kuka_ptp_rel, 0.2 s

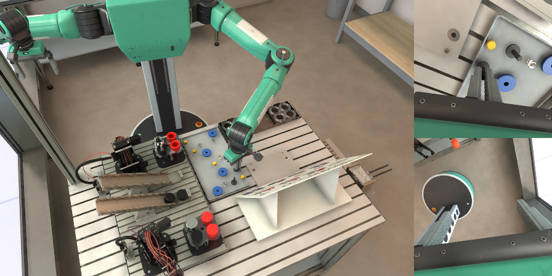R joints 110 98 -76 134 -67 116 -139, 295 -449 1169, -1 -1 -100, 0 -100 1, 110. L joints 73 38 -88 82 -102 80 -109, 660 242 845, 0 0 -100, 45 -89 0, 7. Torso joints 660. Base. Camera 1331 -14 1926, -61 12 -78, 21 98 -1

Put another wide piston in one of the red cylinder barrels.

L: PTP_REL {A1 1.61, A2 0.18, A3 0.58, A4 2.39, A5 0.78, A6 2.15, A7 1.89}
L: GRIP(0.0)
